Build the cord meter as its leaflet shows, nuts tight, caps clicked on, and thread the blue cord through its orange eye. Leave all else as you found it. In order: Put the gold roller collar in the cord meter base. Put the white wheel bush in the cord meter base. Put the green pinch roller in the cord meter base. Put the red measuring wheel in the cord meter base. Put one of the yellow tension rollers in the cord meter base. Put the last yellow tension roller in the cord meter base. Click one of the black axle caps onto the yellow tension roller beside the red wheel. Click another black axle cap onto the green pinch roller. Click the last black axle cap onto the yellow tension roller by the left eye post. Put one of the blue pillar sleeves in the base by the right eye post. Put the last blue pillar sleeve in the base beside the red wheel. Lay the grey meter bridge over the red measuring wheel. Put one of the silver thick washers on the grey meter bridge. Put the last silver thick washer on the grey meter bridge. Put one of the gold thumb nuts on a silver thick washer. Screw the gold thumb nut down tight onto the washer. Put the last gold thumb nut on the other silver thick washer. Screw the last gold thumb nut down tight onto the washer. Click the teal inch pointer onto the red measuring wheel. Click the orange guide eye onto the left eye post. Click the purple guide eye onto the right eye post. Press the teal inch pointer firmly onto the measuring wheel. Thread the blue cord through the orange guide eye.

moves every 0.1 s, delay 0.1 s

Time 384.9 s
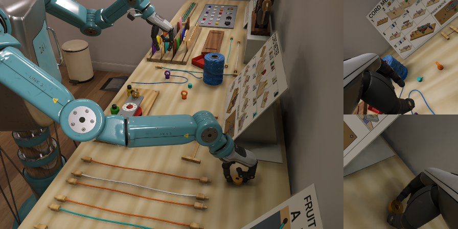C536 R545657388500600500600500499015t515525624i515567625m506544574e451597377 L489617526500600500401500511017t515475624i515431626m507456574e409603560

Rt500502499i500498499
Rt501508499i501493498m500500498
Rt502514497i502490497m500500497
Ri502489497m500500497
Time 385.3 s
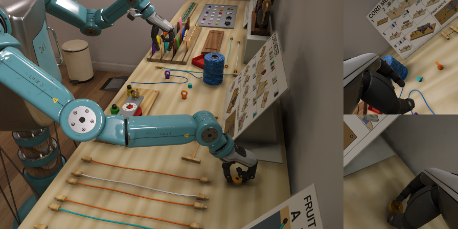C536 R545657388500600500600500499014t515525624i515565625m506544573e451597377 L489617526500600500401500511017t515475624i515431626m507456574e409603560

Rt501513497i502488497m500500497
Rm500500497
Rm500500497
Rm500500497
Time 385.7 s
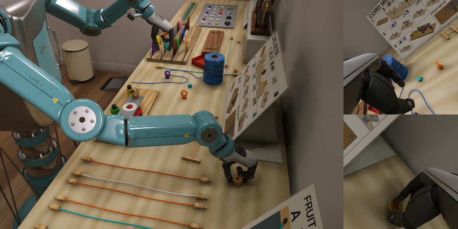C536 R545657388500600500600500499012t515527624i516565625m506544569e451597377 L489617526500600500401500511017t515475624i515431626m507456574e409603560

hold
Rm500500497
hold
Rm500500497
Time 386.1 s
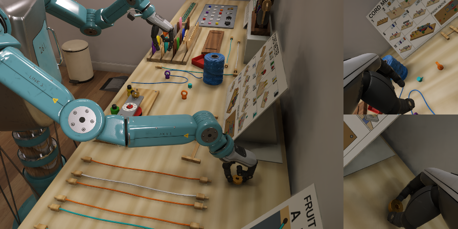C536 R545657388500600500600500499012t515527624i516565625m506544565e451597377 L489617526500600500401500511017t515475624i515431626m507456574e409603560

R500499500
R500498500
R500497500
R500496500
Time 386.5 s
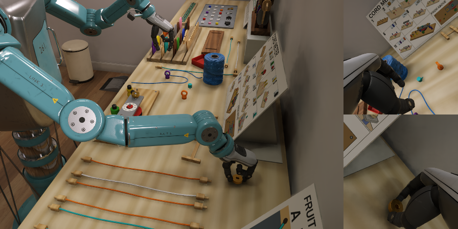C536 R545656388500600500600500499012t515527624i516565625m506544563e451597377 L489617526500600500401500511017t515475624i515431626m507456574e409603560

R500495499
R500494499
R500493500
R500493500
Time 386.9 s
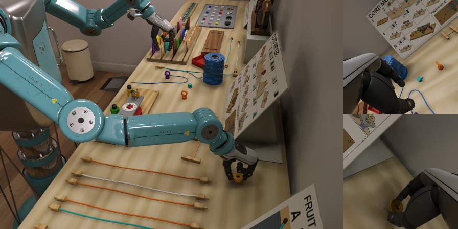C536 R545654388500600500600500499012t515527624i516565625m506544563e450596376 L489617526500600500401500511017t515475624i515431626m507456574e409603560

R499495500
hold
R500499500
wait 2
R494485503
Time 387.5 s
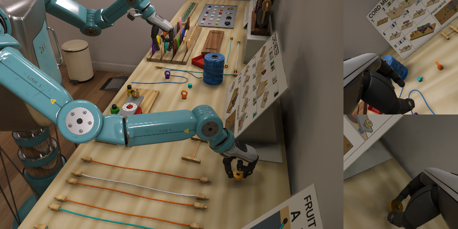C536 R545652388500600500600500499012t515527624i516565625m506544563e450596375 L489617526500600500401500511017t515475624i515431626m507456574e409603560

R486472506500499500500
R478471509499497500500e485502475
R471479513500496500500
R467485516500495501500
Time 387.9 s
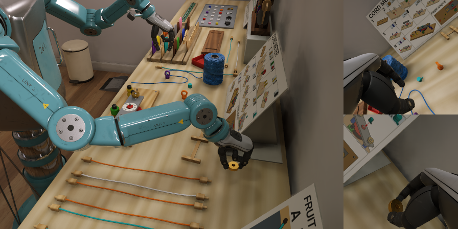C536 R540643390501600500600499500012t515527624i516565625m506544563e446597368 L489617526500600499401500511017t515475624i515431626m507456574e409603560

R466487517500494501500
R465488518500494501500
R465489518500494501500
R466490519501492501500
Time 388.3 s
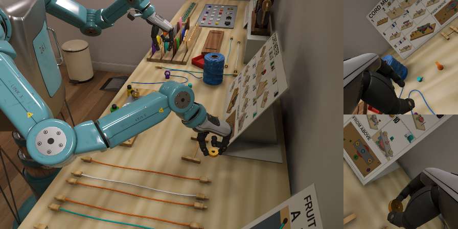C536 R526637397500600500600500508012t515527624i516565625m506544563e438599359 L489617526500600499401500511017t515475624i515431626m507456574e409603560

R467491519501490500500
R468494519500488500500
R469496520500486501500
R470497521500484501500
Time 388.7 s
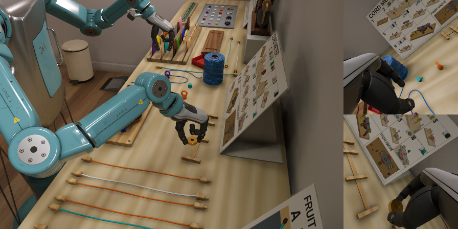C536 R512634405501600500598499522012t515527624i516565625m506544563e432600354 L489617526500600499401500511017t515475624i515431626m507456574e409603560

R471498521500484501500
R471498521500484501500
R471498520500484501500
R471498520501484500500
